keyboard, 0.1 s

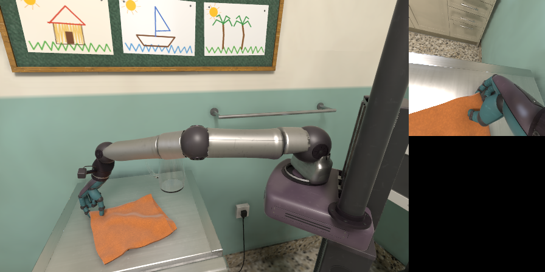R -394 554 636, 26 93 -26, -94 31 16, 22, tips 15 21 125, 15 72 125, 7 44 74, -10 41 65, -21 39 60. Camera 576, 0 36 93, 100 -1 0

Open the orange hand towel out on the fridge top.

> a4 r3 i1 j1 z4
